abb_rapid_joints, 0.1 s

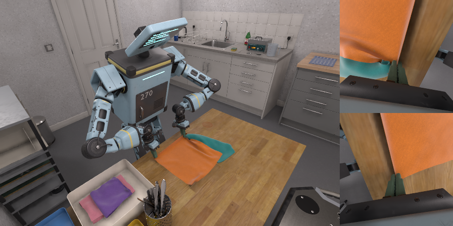R joints 56 46 -100 133 22 -79 5, 240 -149 781, 22 9 -97, 97 -1 22, 2. L joints 73 33 -116 129 30 -82 20, 245 126 782, 22 0 -98, -98 1 -22, 2. Torso joints 492. Base. Camera 930 -661 1651, -61 58 -54, 71 70 -4
T_ROB_R: MoveAbsJ [56.3,45.8,-99.8,132.5,22.2,-78.9,5.2], vmax, fine, tool0;
T_ROB_R: g_MoveTo 1.7;
T_ROB_L: MoveAbsJ [73.2,33.0,-116.4,129.3,29.6,-81.8,19.8], vmax, fine, tool0;
T_ROB_L: g_MoveTo 1.7;
Set_torso [492.3];
Set_base [0.0,0.0,0.0];

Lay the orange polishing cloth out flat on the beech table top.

T_ROB_R: MoveAbsJ [58.4,42.9,-99.4,129.8,31.0,-82.4,3.7], vmax, fine, tool0;
T_ROB_R: g_MoveTo 0.0;
T_ROB_L: MoveAbsJ [73.9,33.8,-114.7,127.2,37.0,-78.4,16.8], vmax, fine, tool0;
T_ROB_L: g_MoveTo 0.1;
Set_base [0.0,0.1,0.0];
